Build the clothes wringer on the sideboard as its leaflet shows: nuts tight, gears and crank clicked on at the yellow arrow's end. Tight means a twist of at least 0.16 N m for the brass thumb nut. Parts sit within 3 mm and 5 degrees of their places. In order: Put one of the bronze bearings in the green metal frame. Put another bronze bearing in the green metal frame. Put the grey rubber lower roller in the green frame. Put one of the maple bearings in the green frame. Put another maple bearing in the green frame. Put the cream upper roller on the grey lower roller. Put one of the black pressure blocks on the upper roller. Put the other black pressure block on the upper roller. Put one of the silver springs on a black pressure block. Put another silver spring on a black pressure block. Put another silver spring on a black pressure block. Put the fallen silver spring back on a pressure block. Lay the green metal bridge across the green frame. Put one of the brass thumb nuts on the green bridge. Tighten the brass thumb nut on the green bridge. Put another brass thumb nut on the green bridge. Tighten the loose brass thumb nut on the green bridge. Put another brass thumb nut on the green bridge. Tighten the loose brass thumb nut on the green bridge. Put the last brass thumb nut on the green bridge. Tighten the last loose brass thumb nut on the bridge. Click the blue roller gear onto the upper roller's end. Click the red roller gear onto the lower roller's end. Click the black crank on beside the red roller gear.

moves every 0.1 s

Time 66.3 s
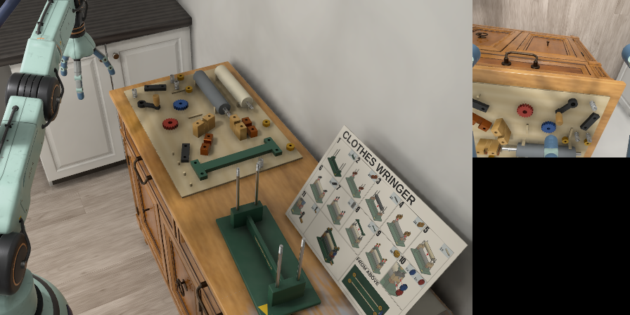C542 R390711571500600500496500600142t500418647i571541647m429541647e388668486

hold
R500497500e500496500
R501490500e501487499
R502481500e502479499
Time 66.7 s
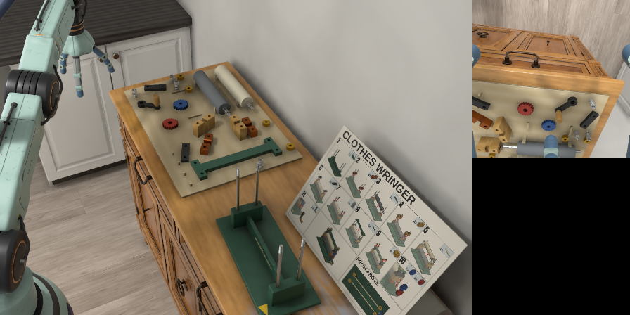C542 R390708571500600500496500600142t500418647i571541647m429541647e388666486

R503475500500500499500e502479501
R502475501e502479502
R500479501e504472499
R499485500500500501500e506466496
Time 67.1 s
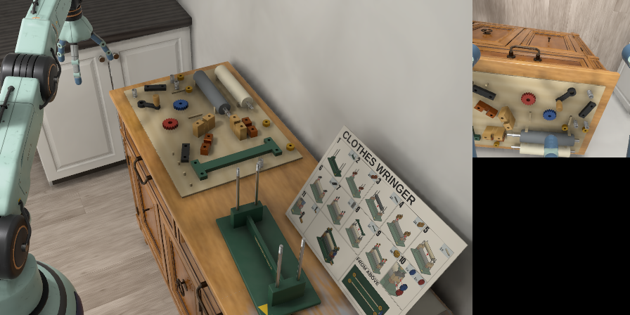C542 R391698571501600500496500600142t500418647i571541647m429541647e389655486

R498492500e504476497
R497499500500500501500
hold
hold
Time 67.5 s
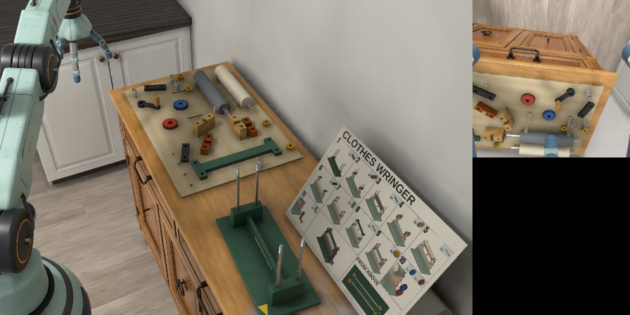C542 R390697571500600500496500600142t500418647i571541647m429541647e390649485

hold
hold
B501501501
B501504502
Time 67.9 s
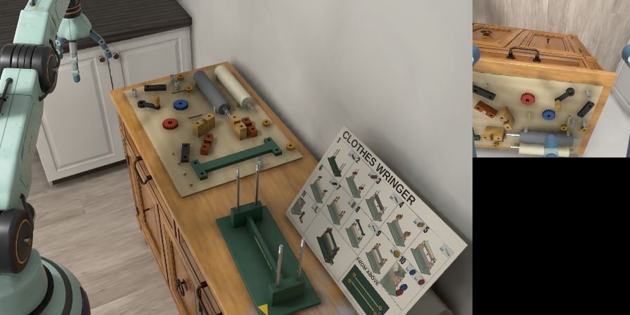C542 R390697571500600500495500600142t500418647i571541647m429541647e390649485

B502508505
B503512507
B504515509
B505517511
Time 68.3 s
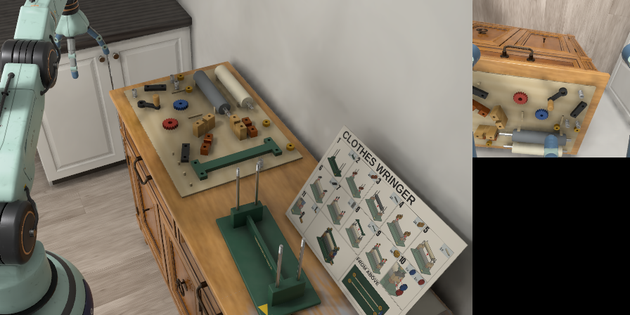C542 R387697577500600500493500600142t500418647i571541647m429541647e389649490

B506520513
B506524514
B507527516
B508529518
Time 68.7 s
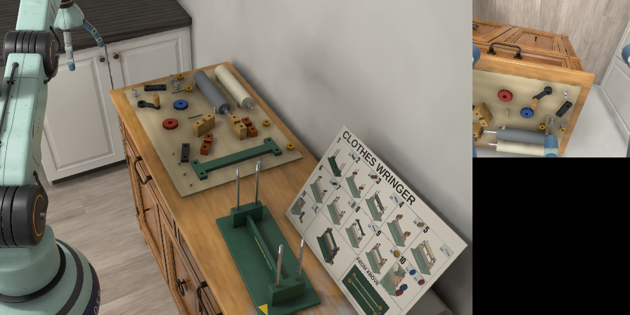C542 R381697587500600500489500599142t500418647i571541647m429541647e388649500

B508531519
B508533520
B509535521
B509536522
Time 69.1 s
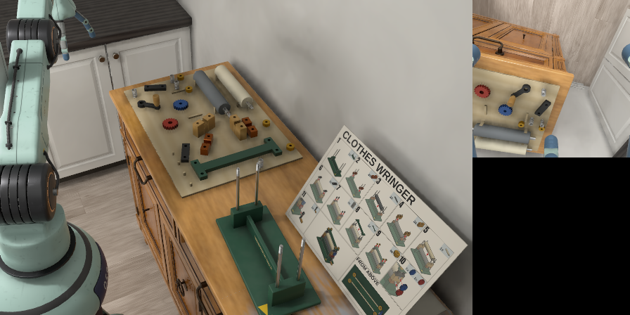C542 R372697601500600500482500598142t500418647i571541647m429541647e384649514

B510537523
B510539524
B510539524
B510540524
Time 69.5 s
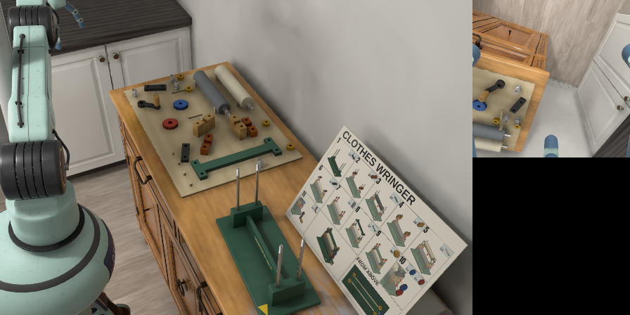C542 R361697617500600500475500597142t500418647i571541647m429541647e379649530

R500500500 B510539524
B510538524
B509537523
B509537523
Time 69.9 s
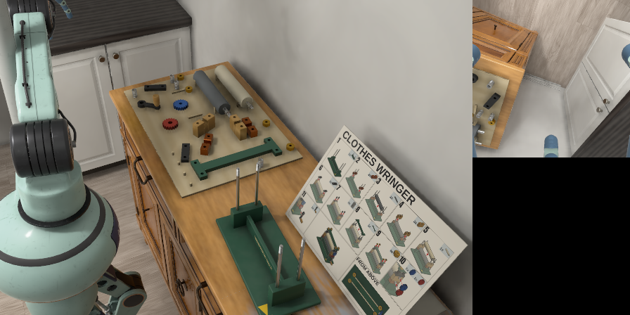C542 R349697631500600500468500595142t500418647i571541647m429541647e373649547

B509535522
B509534520
B508532519
B508529518
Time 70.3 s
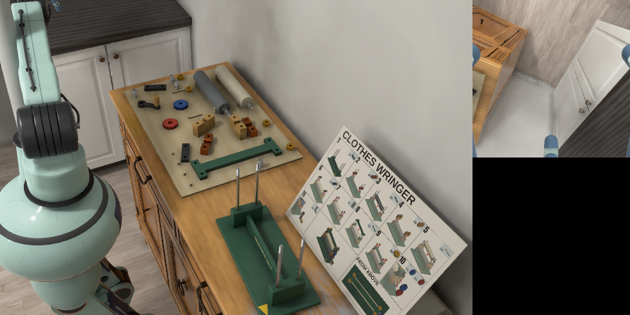C542 R337697643500600500463500593142t500418647i571541647m429541647e366649560

B507527517
B506525515
B506522514
B505518511
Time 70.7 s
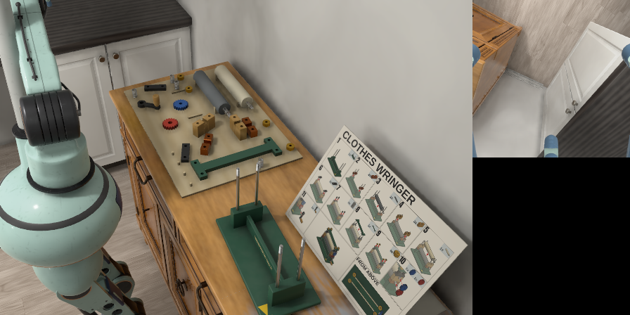C542 R328697651500600500458500591142t500418647i571541647m429541647e361649570

B504516509
B503512508
B503509506
B502506504
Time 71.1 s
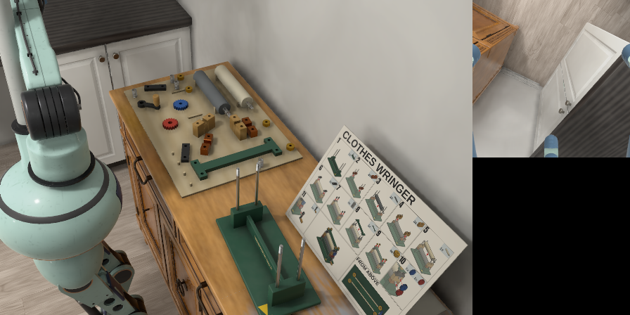C542 R324697654500600500456500590142t500418647i571541647m429541647e358649575

hold
hold
hold
R512503495500503500500t500501500
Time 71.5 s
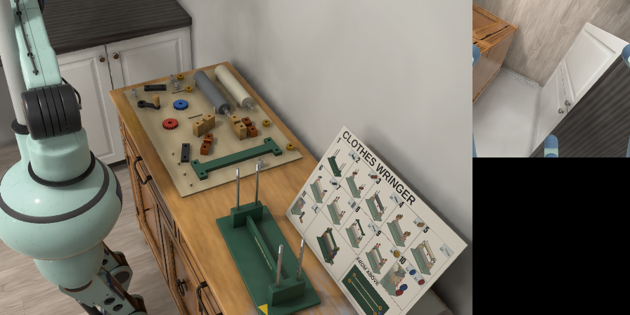C542 R324697654500600500457500590142t500418647i571541647m429541647e358649576

R525507490500506500500i499500500m501500500
R541508482500510500500t500504501i494497502m506497502
R552510477500513500500t500502500i498499500m502499500
R556512475500514500500t500506502i493496503m507496503
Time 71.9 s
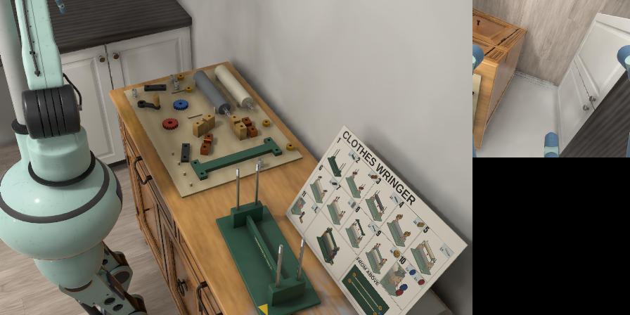C542 R343701646500600501472500596140t500421647i567539648m433539648e370627566

R555513475500514500500t500501499i500500499m500500499
R554513475499514500500t500505501i493496502m507496502
R555513475499514500500t500500499i501501498m499501498
R556513477499514499500t500506501i494496501m506496501
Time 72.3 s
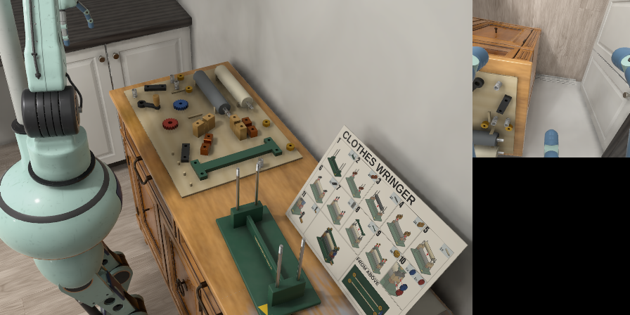C542 R367707635500600501493499600132t500425648i563537648m437537648e383614557

R556513479499514499500t500500499i502501498m498501498
R556514478500514500500t500504501i495497501m505497501
R556515477500514500500t500499499i502501498m498501498
R556514477499515499500t500504501i496498501m504498501
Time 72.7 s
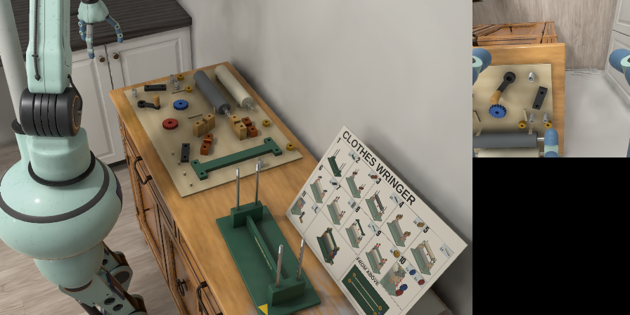C542 R392713625499600500515500599127t500428648i561535648m439535648e394608550

R556513478499514499500t500500499i501501499m499501499
R556514478500514499500t500504500i496498501m504498501
R554514477500514499500t500500499i501500499m499500499
R554515476499515500500t500504500i496497500m504497500
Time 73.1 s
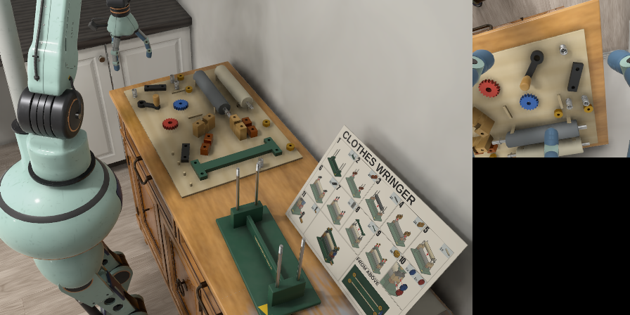C542 R416720615500600500536500593122t500431647i560535648m440535648e404606546

R555516476500515500500t500500499i501500499m499500499
R556516475500514499500t500505501i495497501m505497501
R555513474500514499500t500500499i501501499m499501499
R555512474499514499500t500503500i495498500m505498500
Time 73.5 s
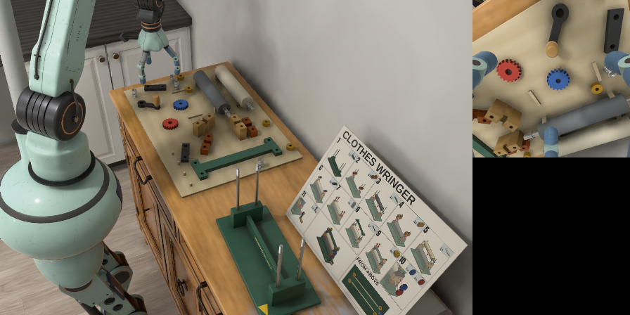C542 R440726604499600500556500583117t500434647i557533648m443533648e415607543

R555512476499514499500t500500499i501501499m499501499
R554514477500514499500t500504500i495497500m505497500
R555514477500514499500t500499500i501500499m499500499
R556514477500514499500t500503500i496497500m504497500
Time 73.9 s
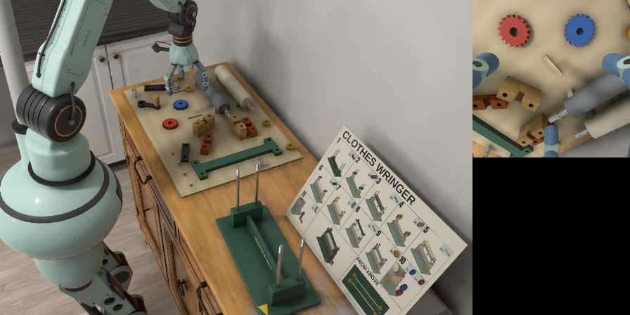C542 R464732594499600500572500569112t500435647i555532647m445532647e426610541

R555514477500514499500t500499500i501500500m499500500
R555514477499514499500t500501500
R555515476499514499500i500501500m500501500
R554515478500514499500t500504500i495497500m505497500
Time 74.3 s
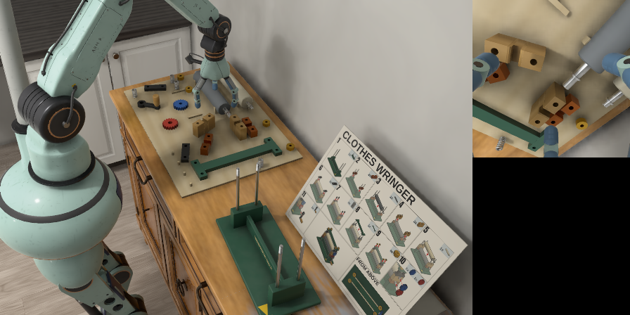C542 R488738583499600500585501552111t500436647i555532647m445532647e440617539

R553514479500514499500t500502500i499500500m501500500
R545517482500512499500t500506500i495497500m505497500
R535519487500509499500t500499500i502501500m498501500
R520518493t500499500
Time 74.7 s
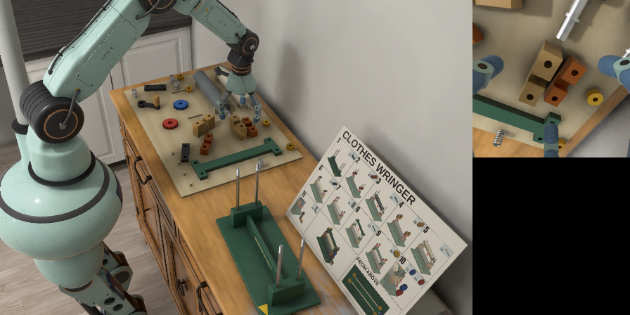C542 R506746576499600500593501538105t500439647i552530647m448530647e452626537

R508516497500501499500
R501510500
hold
hold
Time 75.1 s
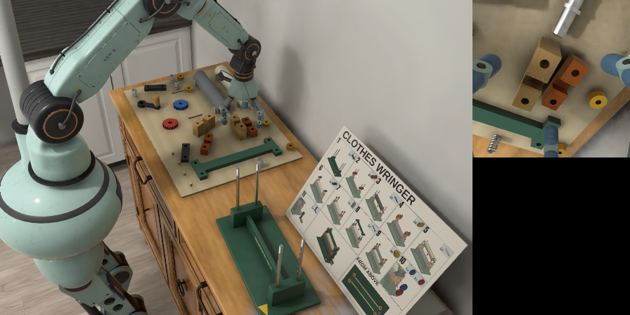C542 R507749575500600500593500538108t500438647i554531647m446531647e454629538

hold
hold
R500506495500501500500
R500512491
R500516493500501500500
